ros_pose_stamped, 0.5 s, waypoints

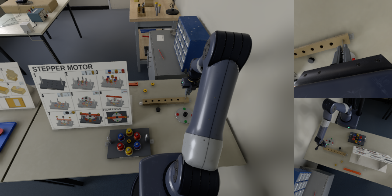R 542 -147 89, -1 0 -100, 1 -100 0, 7. Base. Head -3 53. Camera 16 148 758, 60 -4 -80, -6 -100 0
pose: {position: {x: 0.5424, y: -0.1471, z: 0.0894}, orientation: {x: -1.000, y: -0.003, z: 0.003, w: 0.000}}
gripper: {position: 0.0066}
base: {forward: 0.0000, left: 0.0000, turn_left: 0.000}
head: {pan: -0.061, tilt: 0.924}

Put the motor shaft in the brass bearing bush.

pose: {position: {x: 0.5184, y: -0.1131, z: 0.1393}, orientation: {x: -1.000, y: -0.003, z: 0.003, w: 0.000}}
gripper: {position: 0.0000}
base: {forward: 0.0001, left: 0.0000, turn_left: 0.000}
head: {pan: -0.059, tilt: 0.924}
